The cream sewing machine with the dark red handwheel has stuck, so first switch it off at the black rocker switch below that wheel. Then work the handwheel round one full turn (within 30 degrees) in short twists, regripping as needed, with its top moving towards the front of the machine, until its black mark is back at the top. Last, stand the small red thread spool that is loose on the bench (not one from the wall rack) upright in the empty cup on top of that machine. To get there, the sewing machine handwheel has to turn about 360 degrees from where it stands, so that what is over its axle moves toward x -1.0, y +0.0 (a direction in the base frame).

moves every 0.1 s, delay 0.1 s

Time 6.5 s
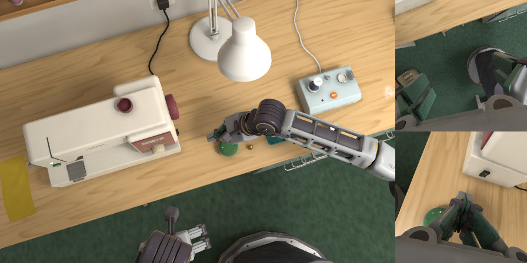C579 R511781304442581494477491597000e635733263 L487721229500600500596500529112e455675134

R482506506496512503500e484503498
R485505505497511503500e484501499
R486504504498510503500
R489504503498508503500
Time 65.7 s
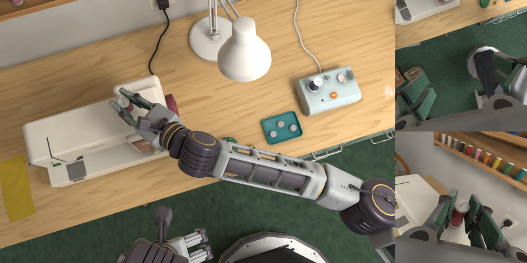C579 R456707309425534556560500580025e595707249 L487681229500600500596500529112e456636134

R496500507e488490494
R499499504
hold
hold
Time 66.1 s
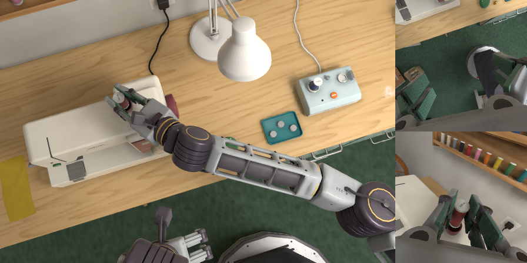C579 R453708312425534556560500580025e592703248 L487682229500600500596500529112e456636134

hold
hold
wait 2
R503498499
hold
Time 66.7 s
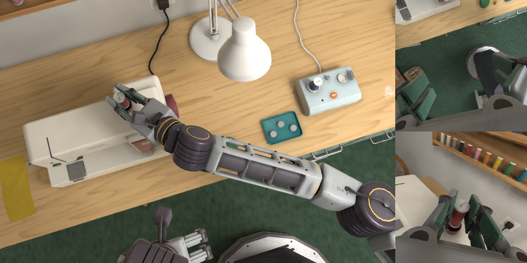C579 R454708312425534556560500580025e592704248 L487681229500600500596500529112e456636134

hold
hold
R501499499
R501500499
R501501499
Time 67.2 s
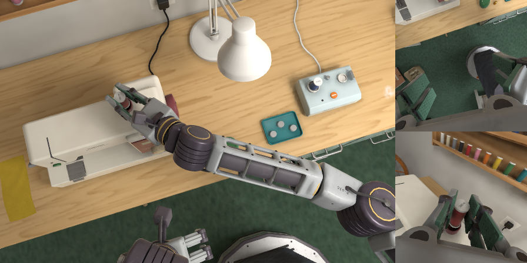C579 R454708313425534556560500580025e592704248 L487681229500600500596500529112e456636134

R502502499
R502502498
R502502498
hold
